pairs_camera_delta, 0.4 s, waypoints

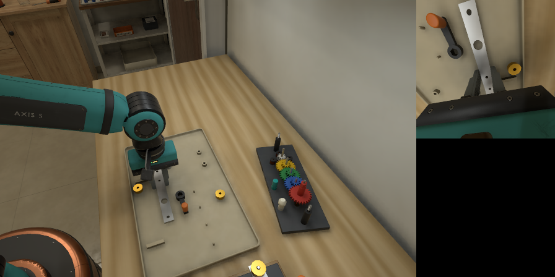R -129 117 708, 4 73 68, -95 24 -20, 23. Camera 1381, -4 -73 -69

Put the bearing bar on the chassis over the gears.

position x=+13 y=-27 z=-28 rotation rx=+0.1 ry=+0.0 rz=+0.0 grip=-23
